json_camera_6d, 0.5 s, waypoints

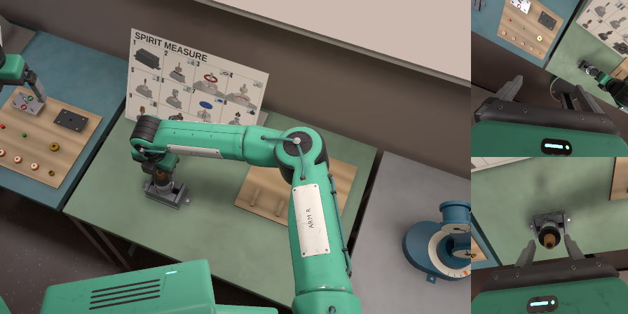R -204 42 1301, -1 45 89, 92 34 -17, 60. L -489 -137 1068, 1 44 90, 100 5 -3, 110. Base. Camera 1326, 0 -45 -89
{"right": {"position": [-0.204, 0.042, 1.301], "rotation": [0.382, -0.823, 0.421, 0.924, 0.344, -0.166], "gripper": 0.060}, "left": {"position": [-0.489, -0.137, 1.068], "rotation": [0.056, -0.894, 0.444, 0.998, 0.047, -0.031], "gripper": 0.110}, "base": [0.000, 0.000, 0.000]}

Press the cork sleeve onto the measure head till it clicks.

{"right": {"position": [-0.211, 0.031, 1.242], "rotation": [0.383, -0.823, 0.418, 0.924, 0.342, -0.173], "gripper": 0.060}, "left": {"position": [-0.489, -0.137, 1.068], "rotation": [0.056, -0.894, 0.444, 0.998, 0.047, -0.031], "gripper": 0.110}, "base": [0.000, 0.000, 0.000]}
